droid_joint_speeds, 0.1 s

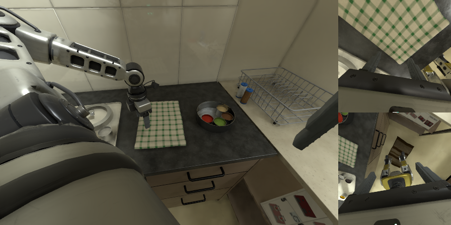R joints 120 25 -76 114 126 -101 96, 276 -49 1238, 0 0 -100, 0 -100 0, 110. L joints 16 105 -40 125 89 -62 17, 283 411 965, 1 0 -100, -19 -98 0, 72. Torso joints 485. Base. Head 46 43. Camera 98 59 1364, 51 52 -68, 72 -70 0

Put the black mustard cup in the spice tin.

[0.00, 0.00, 0.00, 0.00, 0.00, 0.00, 0.00, 0.00, 0.23, 0.79, -0.93, 0.25, 0.34, 0.83, -0.58, 0.35, 0.000, 0.000, 0.000, 0.00, 0.00, 0.00]
